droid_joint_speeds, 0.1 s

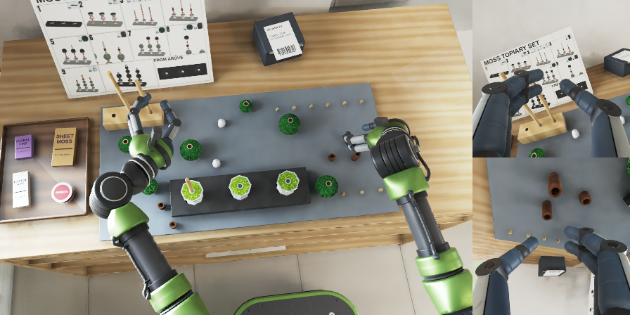R joints -11 1 94 -35 -61 -88, 598 -154 105, 44 24 -86, -47 88 0, 34, tips 0 -26 145, 12 25 147, -12 25 147. L joints 28 5 93 66 -75 0, 659 330 255, 99 -8 -13, -13 -91 -40, 22, tips 0 20 145, 12 -19 147, -12 -19 147. Torso joints 716. Camera 230 193 1082, 33 -3 -94, -11 -99 -1

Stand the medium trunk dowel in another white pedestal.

[0.00, 0.00, 0.00, 0.00, 0.00, 0.00, 0.72, 0.000, 0.000, 0.000, 0.000, 0.000, 0.000, 0.000, 0.000, 0.000, 0.03, -0.02, -0.14, 0.21, 0.24, 0.35, 0.82, 0.000, 0.000, 0.000, 0.000, 0.000, 0.000, 0.000, 0.000, 0.000, 0.000]
